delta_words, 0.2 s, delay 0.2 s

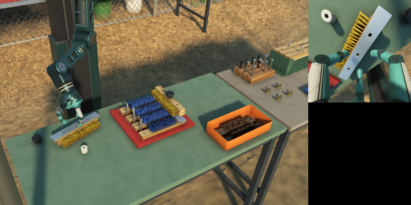R -325 969 1119, 3 100 -2, -73 3 69, 63, tips 0 -40 152, 34 20 152, -34 20 152. Base. Camera 1044, 2 61 79, 100 -4 0

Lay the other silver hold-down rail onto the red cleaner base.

R left 1 down 2 near 1 tipaway 0 open 1t500501500i500500500m500500500 B500500500
